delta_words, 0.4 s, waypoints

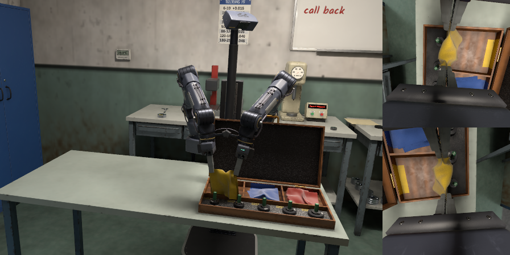R 102 492 1252, 16 97 -17, -18 -14 -97, 3. L 204 492 1233, -21 97 -9, 19 14 97, 2. Base. Camera 636, 1 24 97, 100 -3 0

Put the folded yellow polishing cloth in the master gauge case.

R right 20 down 58 away 101 tipaway 10 tipright 2 close 2 L right 21 down 58 away 102 tipaway 10 tipright 2 close 2 B500500500
